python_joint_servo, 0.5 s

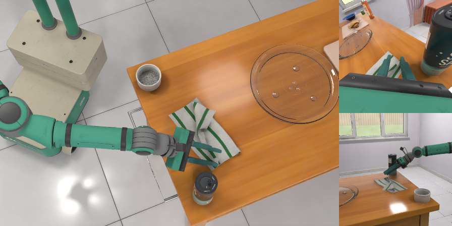R joints -60 80 -91 51 -95 27 24, 59 969 53, -31 76 -57, 93 10 -37, 34. Camera 514 1007 1504, -35 -15 -93, -39 92 0
arm.servo_j([-1.041, 1.395, -1.593, 0.885, -1.662, 0.480, 0.423])
arm.gripper.move(0.034)

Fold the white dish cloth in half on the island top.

arm.servo_j([-1.059, 1.520, -1.732, 1.076, -2.105, 0.592, 1.036])
